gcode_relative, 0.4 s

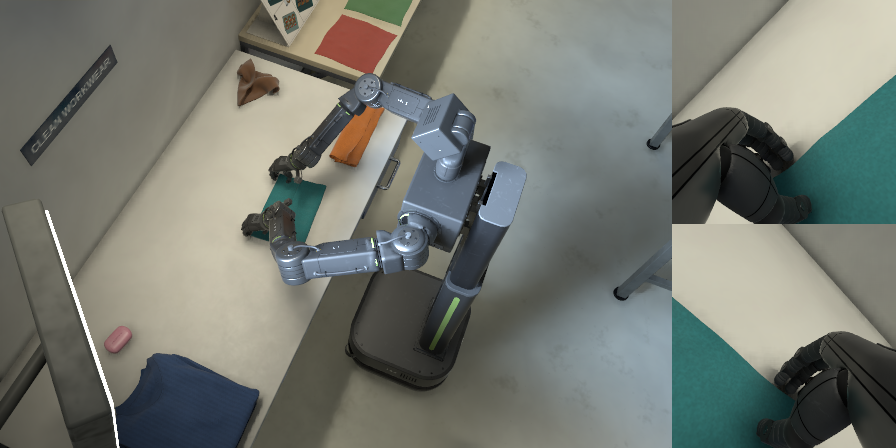R 600 -77 818, 0 0 -100, 100 8 0, 33, tips 13 16 104, 18 62 106, 3 62 105, -10 63 102, -23 65 92. L 586 139 817, 1 0 -100, -100 -7 -1, 34, tips 13 -16 104, 18 -62 105, 3 -62 105, -11 -63 102, -23 -65 92. Base. Camera 10 974 2641, 16 -46 -87, -92 -39 3

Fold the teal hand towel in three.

T1 G91 G1 X-0.2 Y-0.1 Z-4.8 A0.0 B0.0 C0.0 S33.5
T2 G91 G1 X-0.9 Y0.0 Z-4.4
